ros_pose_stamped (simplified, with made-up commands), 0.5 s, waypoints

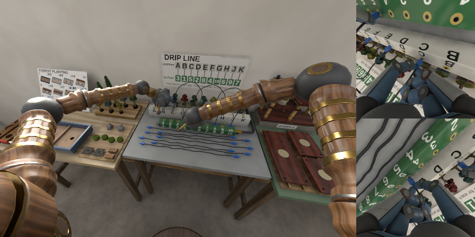R 789 23 79, 71 3 -71, 71 2 71, 0, tips 0 33 125, 10 0 177, 0 -28 67, -12 0 178. L 888 175 112, 50 -50 -70, -50 50 -71, 0, tips 0 -33 125, 11 0 178, 0 27 67, -11 0 177. Base. Camera 120 15 702, 72 12 -68, 16 -99 0
right_pose: {position: {x: 0.7892, y: 0.0229, z: 0.0789}, orientation: {x: 0.642, y: 0.665, z: 0.275, w: 0.265}}
right_gripper: {position: 0.0000}
right_thumb: {thumb_x: 0.0000, thumb_y: 0.0328, thumb_z: 0.1248}
right_index: {index_x: 0.0097, index_y: 0.0001, index_z: 0.1770}
right_middle: {middle_x: -0.0001, middle_y: -0.0278, middle_z: 0.0670}
right_ring: {ring_x: -0.0120, ring_y: 0.0004, ring_z: 0.1777}
left_pose: {position: {x: 0.8876, y: 0.1748, z: 0.1122}, orientation: {x: -0.353, y: 0.853, z: -0.357, w: 0.147}}
left_gripper: {position: 0.0000}
left_thumb: {thumb_x: 0.0000, thumb_y: -0.0327, thumb_z: 0.1247}
left_index: {index_x: 0.0112, index_y: -0.0001, index_z: 0.1777}
left_middle: {middle_x: -0.0001, middle_y: 0.0275, middle_z: 0.0671}
left_ring: {ring_x: -0.0106, ring_y: -0.0002, ring_z: 0.1773}
base: {forward: 0.0000, left: 0.0000, turn_left: 0.000}

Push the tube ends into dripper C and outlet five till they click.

right_pose: {position: {x: 0.7862, y: 0.0232, z: 0.0607}, orientation: {x: 0.642, y: 0.665, z: 0.275, w: 0.265}}
right_thumb: {thumb_x: 0.0000, thumb_y: 0.0337, thumb_z: 0.1196}
right_index: {index_x: -0.0017, index_y: 0.0010, index_z: 0.1703}
right_middle: {middle_x: 0.0009, middle_y: 0.0084, middle_z: 0.0262}
right_ring: {ring_x: -0.0019, ring_y: 0.0001, ring_z: 0.1717}
left_pose: {position: {x: 0.8860, y: 0.1761, z: 0.0935}, orientation: {x: -0.353, y: 0.853, z: -0.356, w: 0.147}}
left_gripper: {position: 0.0002}
left_thumb: {thumb_x: 0.0000, thumb_y: -0.0345, thumb_z: 0.1212}
left_index: {index_x: 0.0008, index_y: 0.0001, index_z: 0.1717}
left_middle: {middle_x: 0.0010, middle_y: -0.0082, middle_z: 0.0262}
left_ring: {ring_x: 0.0009, ring_y: 0.0000, ring_z: 0.1706}
